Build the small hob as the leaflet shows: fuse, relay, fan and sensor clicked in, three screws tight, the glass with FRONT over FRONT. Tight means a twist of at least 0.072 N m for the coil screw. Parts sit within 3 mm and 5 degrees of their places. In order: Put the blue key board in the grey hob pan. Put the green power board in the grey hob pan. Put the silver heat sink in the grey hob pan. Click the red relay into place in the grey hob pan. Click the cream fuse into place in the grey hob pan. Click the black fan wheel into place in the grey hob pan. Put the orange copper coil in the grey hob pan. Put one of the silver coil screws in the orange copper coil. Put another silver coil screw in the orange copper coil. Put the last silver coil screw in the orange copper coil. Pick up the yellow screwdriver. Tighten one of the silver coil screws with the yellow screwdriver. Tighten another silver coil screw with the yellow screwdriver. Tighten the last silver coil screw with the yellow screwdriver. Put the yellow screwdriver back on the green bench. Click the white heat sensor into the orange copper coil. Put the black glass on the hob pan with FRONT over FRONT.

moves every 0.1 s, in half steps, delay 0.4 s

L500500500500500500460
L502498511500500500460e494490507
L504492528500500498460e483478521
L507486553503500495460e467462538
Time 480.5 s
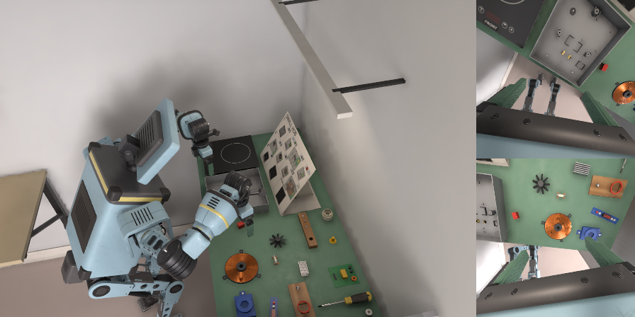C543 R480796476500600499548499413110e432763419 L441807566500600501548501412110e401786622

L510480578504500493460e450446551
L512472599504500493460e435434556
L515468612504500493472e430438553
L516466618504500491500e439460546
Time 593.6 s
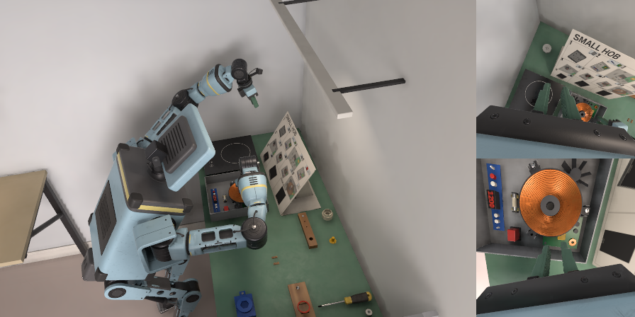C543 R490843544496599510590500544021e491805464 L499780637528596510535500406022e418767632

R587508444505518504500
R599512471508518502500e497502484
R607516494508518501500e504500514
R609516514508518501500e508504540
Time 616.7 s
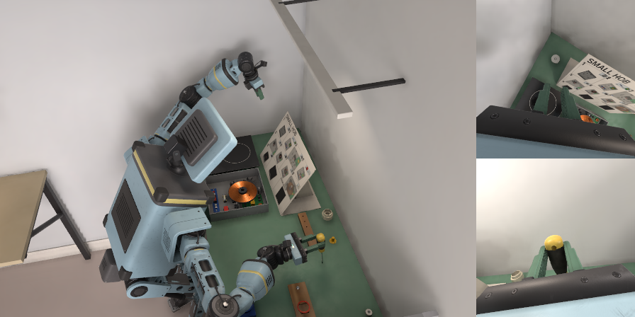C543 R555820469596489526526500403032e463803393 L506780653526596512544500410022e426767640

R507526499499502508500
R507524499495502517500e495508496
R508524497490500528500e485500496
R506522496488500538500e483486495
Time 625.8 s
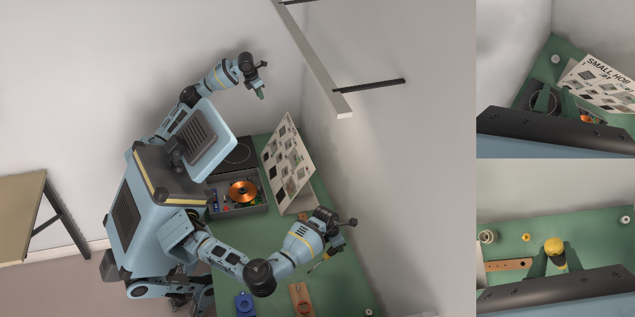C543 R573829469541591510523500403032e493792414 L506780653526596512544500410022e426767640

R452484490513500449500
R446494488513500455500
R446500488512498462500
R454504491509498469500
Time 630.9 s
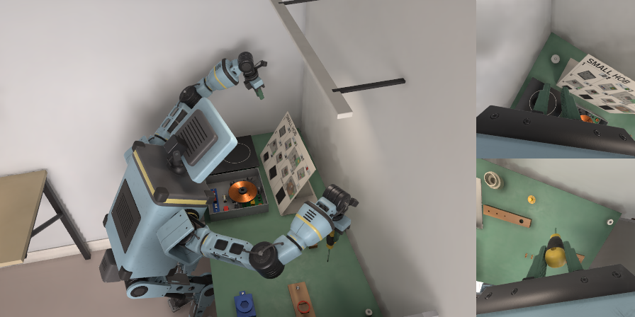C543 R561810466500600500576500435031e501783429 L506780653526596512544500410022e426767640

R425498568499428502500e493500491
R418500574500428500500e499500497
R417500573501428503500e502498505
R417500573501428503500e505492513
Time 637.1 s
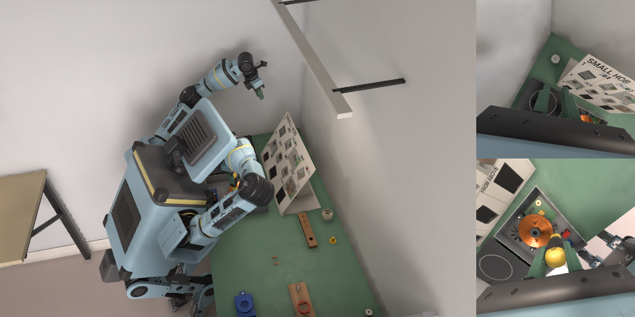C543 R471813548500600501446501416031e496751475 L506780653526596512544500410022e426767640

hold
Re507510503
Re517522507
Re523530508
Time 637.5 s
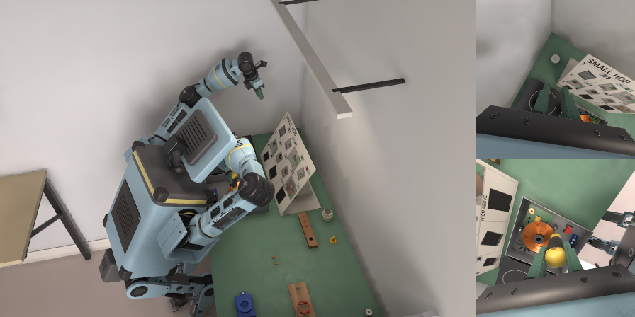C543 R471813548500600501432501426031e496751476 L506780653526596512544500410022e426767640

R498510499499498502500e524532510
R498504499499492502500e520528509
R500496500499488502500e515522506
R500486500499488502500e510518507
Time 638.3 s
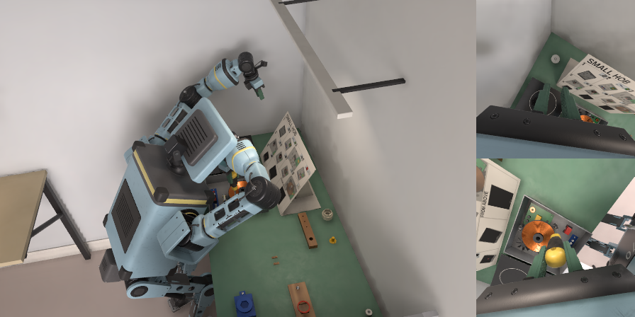C543 R471812548500600501438500422031e501759477 L506780653526596512544500410022e426767640

R501500503498428499500e507512509
R500498504500412500500
R499498502499400502500e515528511
R499500502499396502500
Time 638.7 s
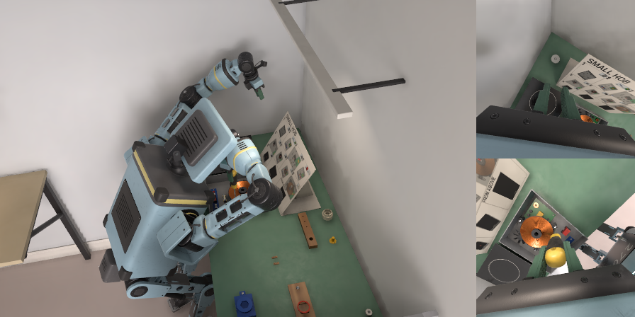C543 R471810548500600500463500407031e503762479 L506780653526596512544500410022e426767640

R500498504500396500500
R498498504498394499500e511530520
R497498503498394499500
R495498502500394500500
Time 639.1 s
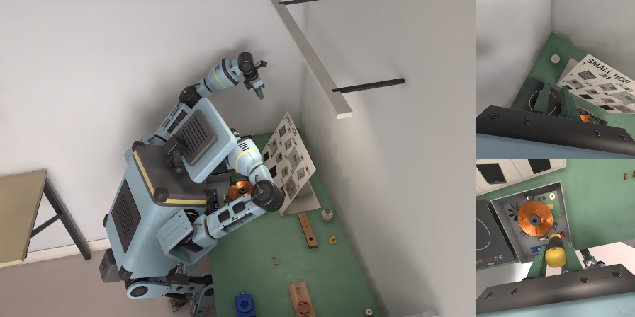C543 R471810548500600500533500406031e506768482 L506780653526596512544500410022e426767640

R497498503500394500500
R497500501500396500500e502512510
R497500501498398499500e498498504
R496498500498400499500e496488498
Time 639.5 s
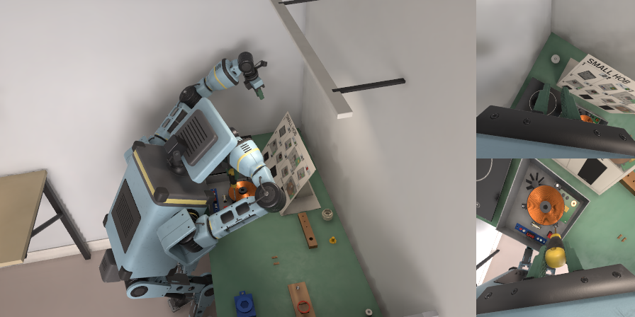C543 R471809549500600500591500458031e509775486 L506780653526596512544500410022e426767640

R496498500500400500500e499500502
R496498498500398500500e501500498
R497498497497398501500e502504501
R497498497498400499500e501504503
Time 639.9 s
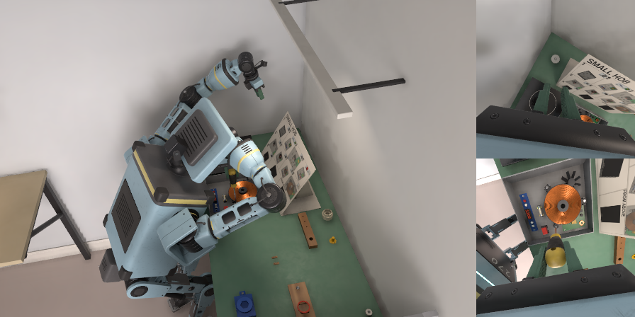C543 R470809549500600500594500533031e509776487 L506780653526596512544500410022e426767640

R497500497500400500500e501502498
R499498497500400500500e496484489
R500498496500400500500e492472483
R500498496500408500500e497488492
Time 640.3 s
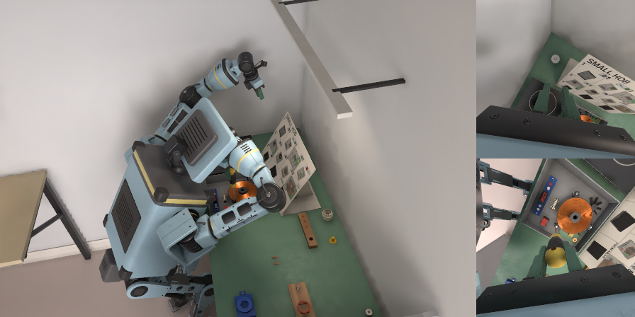C543 R470809549500600500545500589031e509777488 L506780653526596512544500410022e426767640

R499498497500416500500e498492495
R501500498500428500500e500498496
R501498498500438500500e501502498
R501498498498450499500e498492495
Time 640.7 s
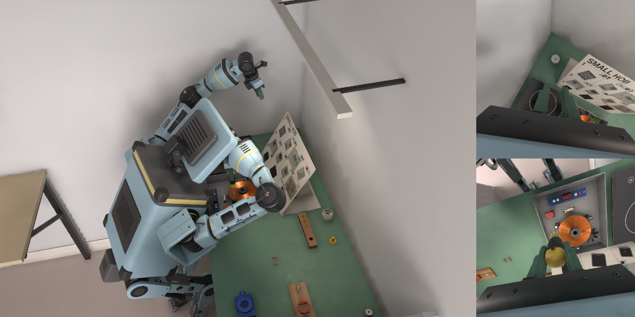C543 R469808548500600500474500597031e508774486 L506780653526596512544500410022e426767640

R501498498498460499500e496488494
R501498498500472500500
R500500500500482500500
R500500500500490500500
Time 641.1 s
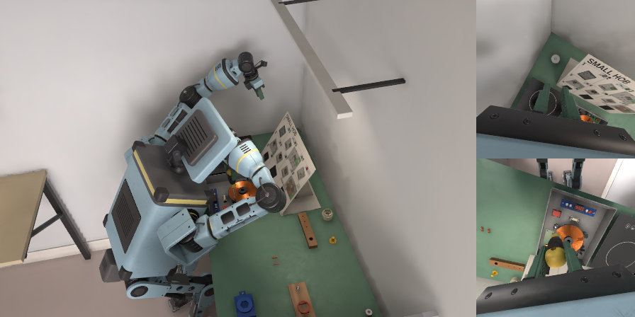C543 R469808548500600500433500574031e508773485 L506780653526596512544500410022e426767640

R500500500
hold
hold
hold
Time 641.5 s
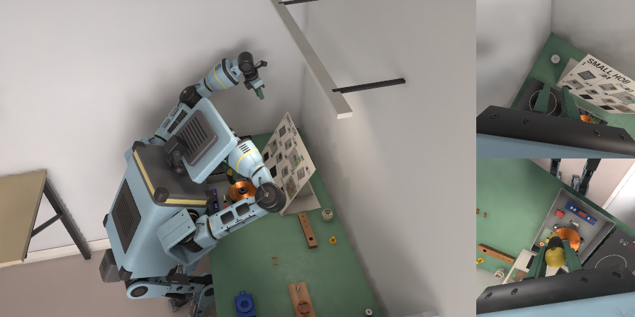C543 R470808548500600500422500562031e508773485 L506780653526596512544500410022e426767640

R502512501
R504524502
R504524502
R502520501
R500516500
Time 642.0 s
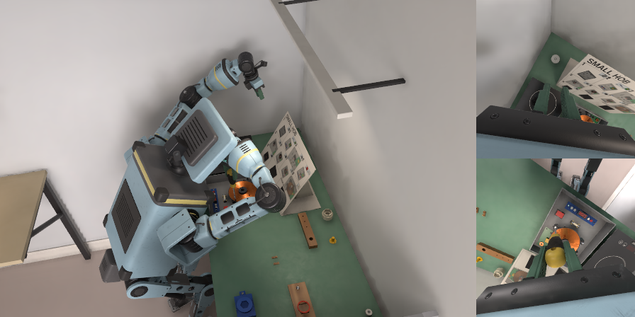C543 R470809548500600500422500562031e508774485 L506780653526596512544500410022e426767640

R500512500500506500500
R499512502499546502500e496486494
R499512502499592502500e489470489
R499512502500612500500e488466488
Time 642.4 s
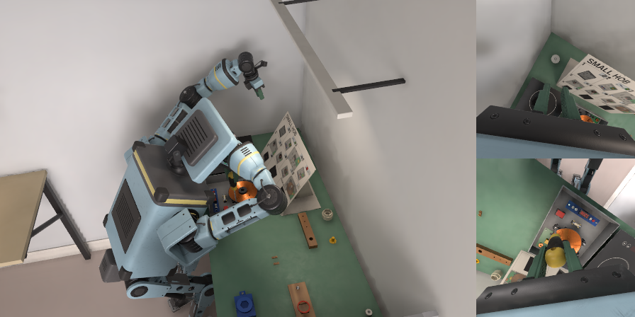C543 R470813548500600501422500562031e509776485 L506780653526596512544500410022e426767640

R501512503500616500500e487468490
R503512503499616502500e485466489
R504512502499618502500e482466490
R502514501498618499500e482466492
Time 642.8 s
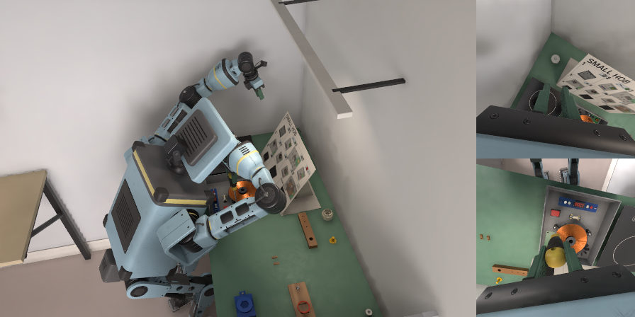C543 R470813548500600501467499594031e507771483 L506780653526596512544500410022e426767640

R503514499498616499500e481466494
R504514500497616501500e479466493
R505514498497616501500e477464492
R505514498497618501500e475464493
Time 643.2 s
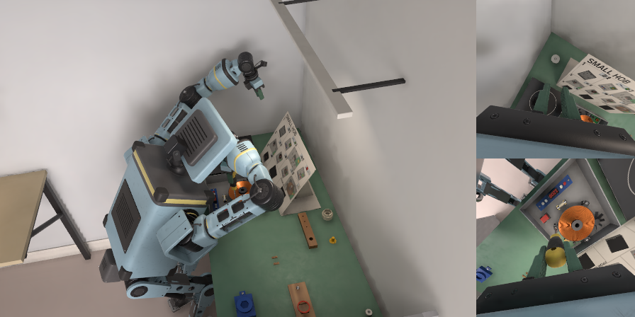C543 R470813549500600501551499586031e503763480 L506780653526596512544500410022e426767640

R504514495497616501500e472464495
R504514495497610501500e483480499
R502514494497604501500e493492501
R502514494497602501500e501502503
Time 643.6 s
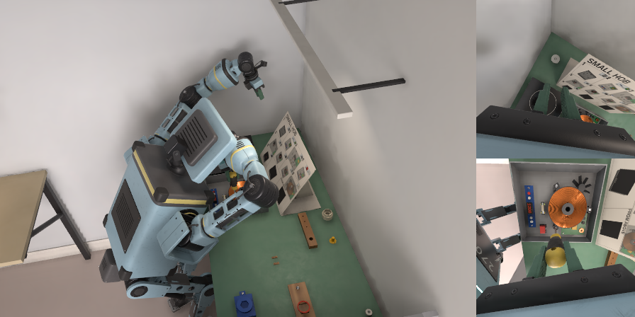C543 R471813550500600502599500517031e498754477 L506780653526596512544500410022e426767640

R502514494497602501500e501502503
R502514494497602501500e503502503
R501514494497602501500e507508503
R501512494497602501500e506506502
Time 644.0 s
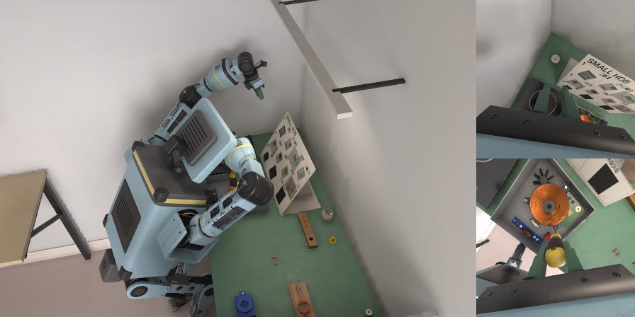C543 R471813549500600502581501442031e495751476 L506780653526596512544500410022e426767640

R500512496497602501500e502502501
R500512496497602501500e504504502
R498512495499600502500e506508502
R498512495499600502500e504504502
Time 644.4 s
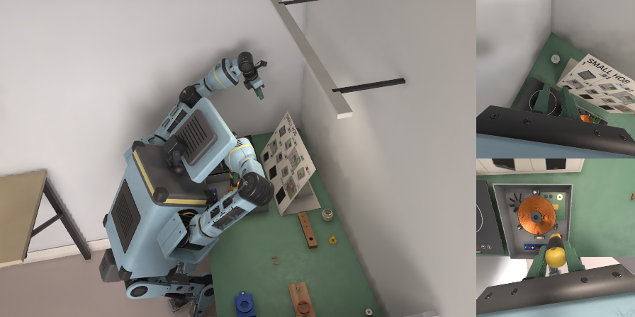C543 R472813549501600501519501402031e496751476 L506780653526596512544500410022e426767640

R499512497499578502500e497498501
R499512497497540501500
hold
hold
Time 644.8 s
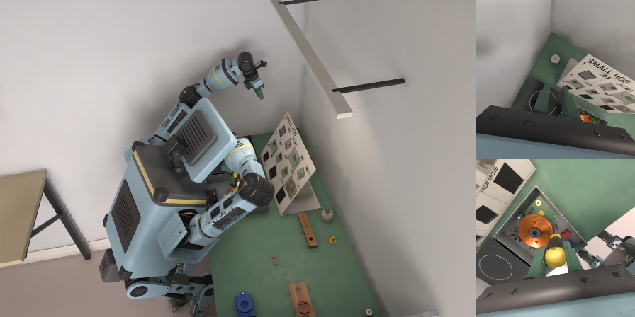C543 R471813548500600501446501416031e496751475 L506780653526596512544500410022e426767640

hold
Re508510506
Re518522508
Re525530508
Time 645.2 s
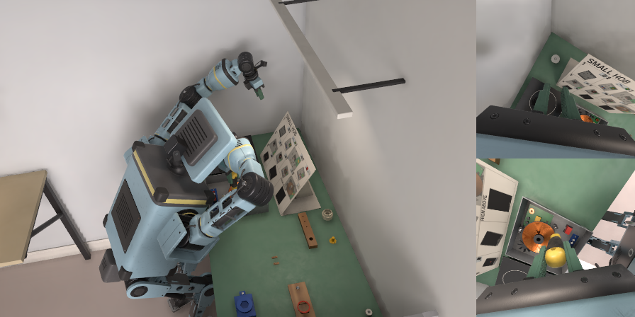C543 R471813548500600501433501426031e495750475 L506780653526596512544500410022e426767640

R501512498497498501500e525532508
R500504500497492501500e520528509
R500496500497488501500
R498486499500488500500e509514504
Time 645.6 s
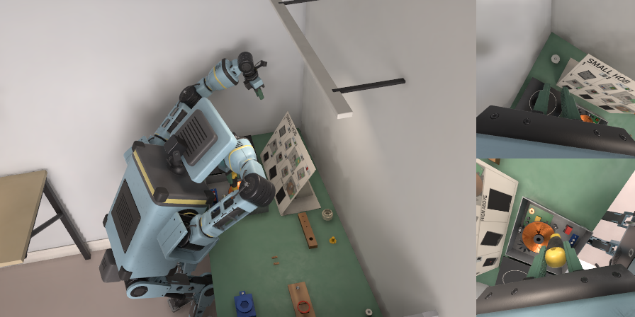C543 R471813548500600501432501426031e498753476 L506780653526596512544500410022e426767640

R498478499500488500500e509514504
R500484500500478500500
R502494501500462500500
R501498503498442499500e507510505
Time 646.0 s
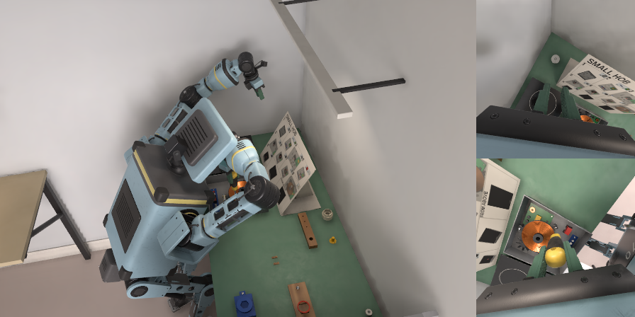C543 R471812548500600500438500422031e501758477 L506780653526596512544500410022e426767640

R501498503497426501500
R499498502499412502500e513522510
R499500502500402500500
R499498502500396500500
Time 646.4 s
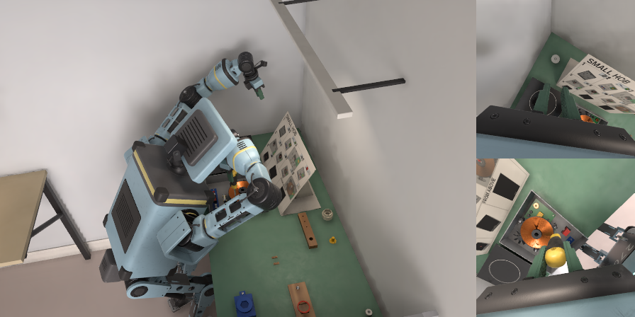C543 R472810548500600500462500407031e502760478 L506780653526596512544500410022e426767640

R498498504499394502500
R498498504500394500500e512532518
R497500503500394500500
R497498503498394499500
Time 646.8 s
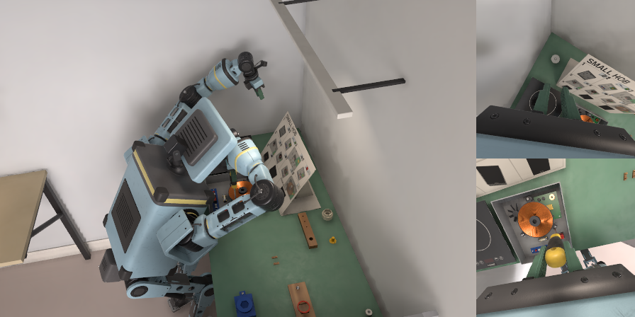C543 R472809548500600500533500405031e506767481 L506780653526596512544500410022e426767640

R497498501498394499500e507526518
R497498501500396500500
R496498500500398500500e501508507
R496500500498400499500e500502504
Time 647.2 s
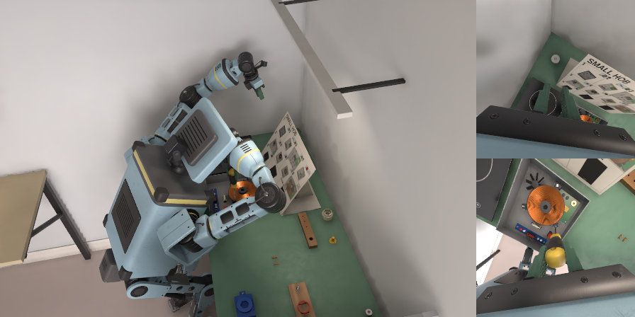C543 R471809549500600500591500458031e508774485 L506780653526596512544500410022e426767640

R496498498498400499500e499498502
R498498499500398500500e501506503
R499498497500398500500e499496497
R499500497498400499500e500500500
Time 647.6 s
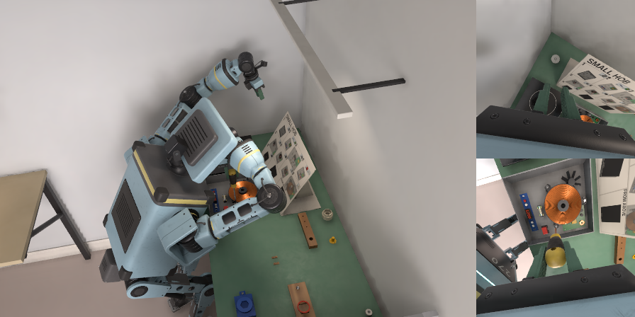C543 R471809549500600500594500533031e509777487 L506780653526596512544500410022e426767640

R497498497500400500500e498496499
R497500497499400502500e496484489
R499498497500400500500e491466481
R499498497500406500500e496484489
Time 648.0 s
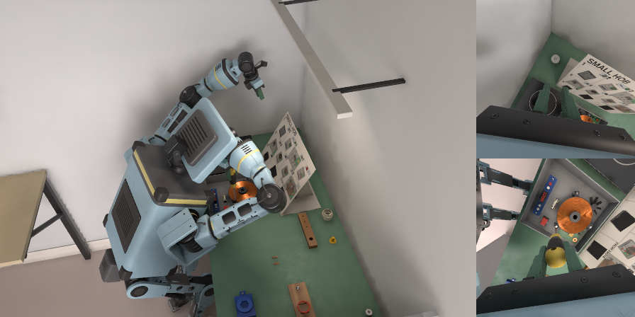C543 R470809548500600500546500589031e509777487 L506780653526596512544500410022e426767640

R501498498500416500500e498492495
R503500499498428499500e498492495
R501498498500438500500
R499498497500450500500
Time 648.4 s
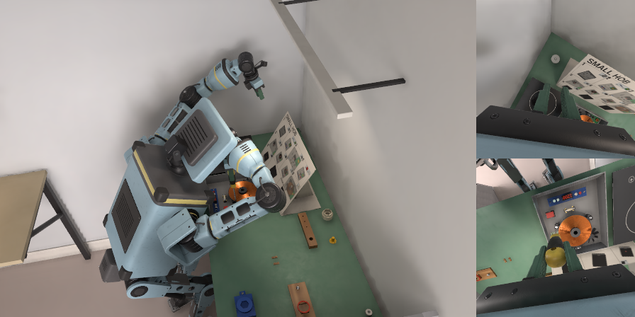C543 R470808548500600500474500597031e508774485 L506780653526596512544500410022e426767640

R501500498500460500500e502504501
R500500500500472500500e498492495
R500498500500482500500e495484491
R500498500500490500500
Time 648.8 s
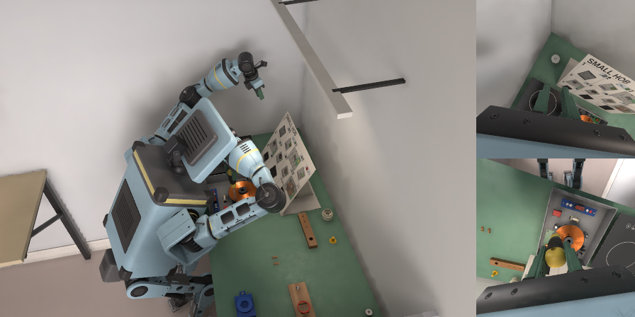C543 R470808547500600500433500574031e508774485 L506780653526596512544500410022e426767640

hold
hold
hold
R500500500
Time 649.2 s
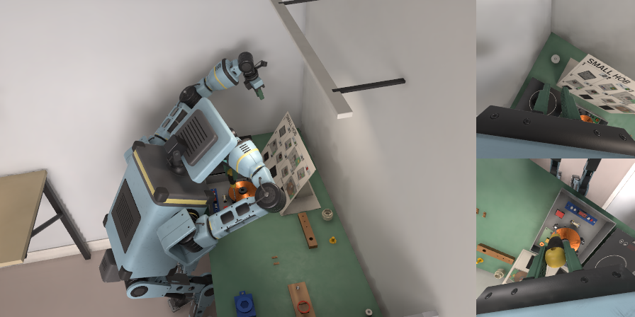C543 R470808547500600500422500562031e508772484 L506780653526596512544500410022e426767640

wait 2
R500512500
R500524500
R503526499
R503520499
R500516500
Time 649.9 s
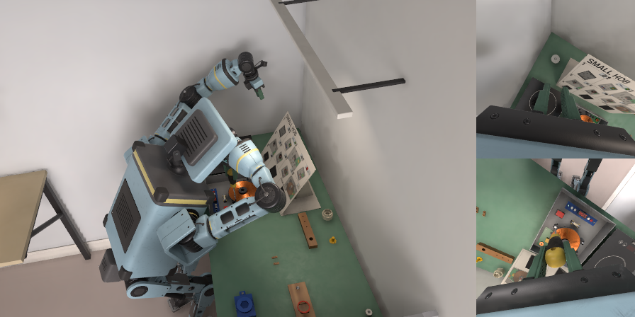C543 R470809547500600500422500562031e508773484 L506780653526596512544500410022e426767640

R498514499497508501500
R497512501497548501500e495486496
R499512502499590502500e489470491
R499512502499612502500e487468490
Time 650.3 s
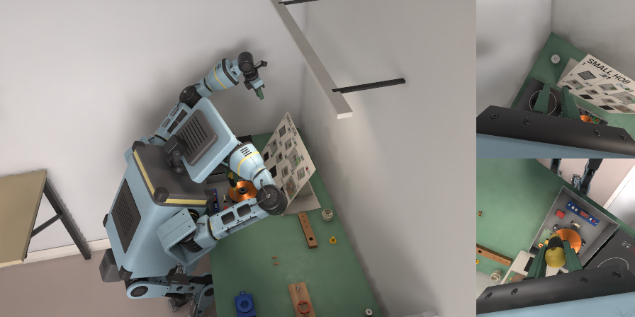C543 R470813547500600501422500562031e509775484 L506780653526596512544500410022e426767640

R501512503499616502500e484466491
R501512503499616502500e484466491
R503514503499618502500e483468493
R503514503497618501500e481466494
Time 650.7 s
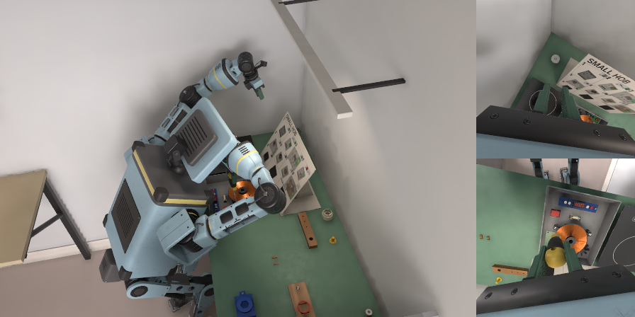C543 R470813548500600501467499594031e507770482 L506780653526596512544500410022e426767640

R504514502497616501500e479466493
R504514500497616501500e477464492
R505514498499618502500e477466492
R505514498497618501500e475464493
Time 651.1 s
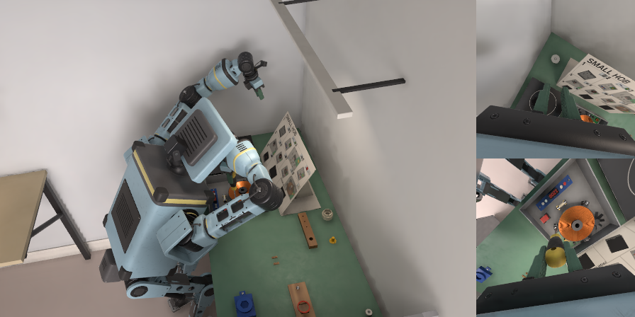C543 R470813549500600501551499586031e503761480 L506780653526596512544500410022e426767640

R505514498497616501500e476470496
R506514496497610501500e489486500
R504514495498604499500e502500501
R504514495498602499500e500500500
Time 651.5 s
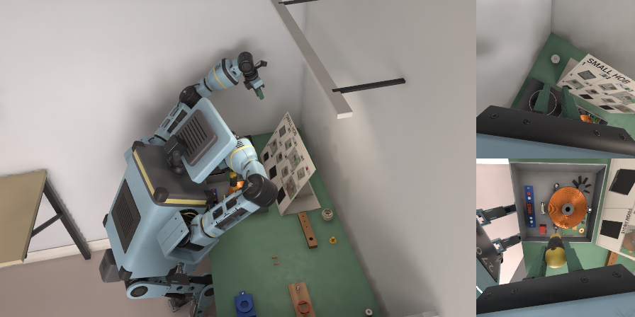C543 R471813550500600502599500517031e497753477 L506780653526596512544500410022e426767640

R504514495497602501500e502504501
R505514493497602501500e502502501
R503514493498602499500e503502499
R503514493498602499500e504504500
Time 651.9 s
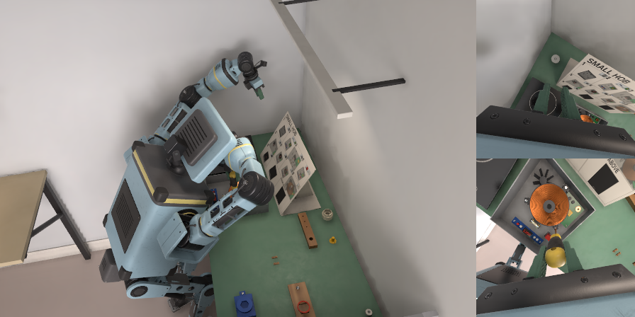C543 R471813549500600502581501442031e495751476 L506780653526596512544500410022e426767640

R502512494498602499500e499500502
R501512494498602499500e499500502
R499512493498602499500e506506502
R499512493498600499500e502502501
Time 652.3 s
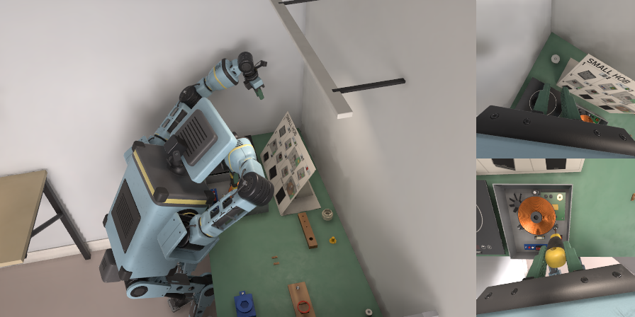C543 R472813549500600501519501402031e495751476 L506780653526596512544500410022e426767640

R500512496498578499500e501500503
R502512496497538501500
hold
R501512498496502498500
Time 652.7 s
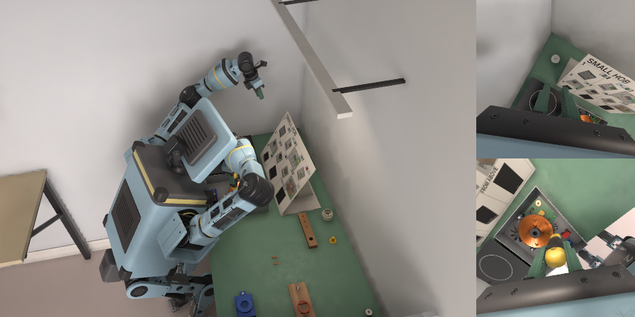C543 R472813548500600501446501416031e495751475 L506780653527596512544500410022e426767640

hold
hold
Re507510505
Re517522507
